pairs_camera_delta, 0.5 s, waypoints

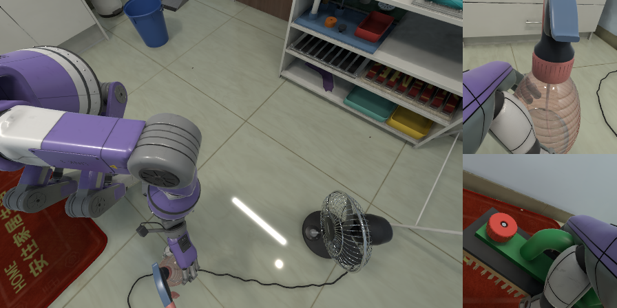R -1056 111 785, 6 44 90, -92 38 -12, 46, tips 17 10 124, 21 71 126, 4 71 125, -12 70 121. L -177 357 605, -37 74 56, -75 -60 29, 81, tips 15 -1 124, 21 -96 125, 4 -97 125, -12 -90 122. Base. Camera 1013, -6 -43 -90

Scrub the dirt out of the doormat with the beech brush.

R: position x=-3 y=-12 z=-3 rotation rx=+0.1 ry=+0.3 rz=+0.7 grip=-15 thumb thumb_x=+2 thumb_y=+46 thumb_z=-12 index index_x=-1 index_y=-23 index_z=-7 middle middle_x=+0 middle_y=-11 middle_z=-3 ring ring_x=+0 ring_y=-6 ring_z=-1 | L: position x=+0 y=+0 z=+0 grip=-15 thumb thumb_x=+2 thumb_y=-44 thumb_z=-7 index index_x=-1 index_y=+31 index_z=+0 middle middle_x=+1 middle_y=+15 middle_z=-1 ring ring_x=+1 ring_y=+4 ring_z=+0
